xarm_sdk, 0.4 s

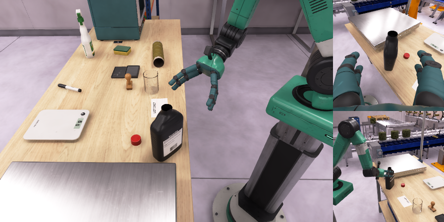R 354 -283 207, 85 5 -52, 10 -99 7, 126, tips 18 -74 147, 18 74 147, -18 74 147, -18 -74 147. Camera 791 68 635, -50 -55 -67, -72 69 -2
arm.set_servo_cartesian([354.1, -283.3, 206.8, 172.4, -58.3, 12.0])
arm.set_gripper_position(850)
arm.move_thumb(18.4, -73.9, 146.7)
arm.move_index(18.4, 73.7, 146.7)
arm.move_middle(-18.4, 73.7, 146.7)
arm.move_ring(-18.4, -73.7, 146.7)

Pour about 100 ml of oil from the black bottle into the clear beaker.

arm.set_servo_cartesian([357.8, -288.9, 149.4, 180.0, -58.1, -0.1])
arm.move_thumb(18.4, -73.8, 146.7)
arm.move_index(18.4, 73.6, 146.7)
arm.move_middle(-18.4, 73.6, 146.7)
arm.move_ring(-18.4, -73.6, 146.7)
